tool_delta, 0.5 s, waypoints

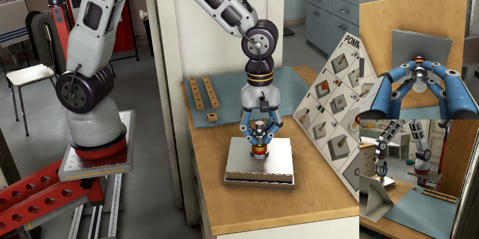R 151 498 775, -1 100 -1, -100 -1 4, 11, tips 19 -13 146, 18 14 146, -18 8 146, -18 -6 146. Base. Camera 600, -5 48 87, 99 11 0

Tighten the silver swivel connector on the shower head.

R502500500500500506502t500499500i500501500m500501500r500498500 B500500500
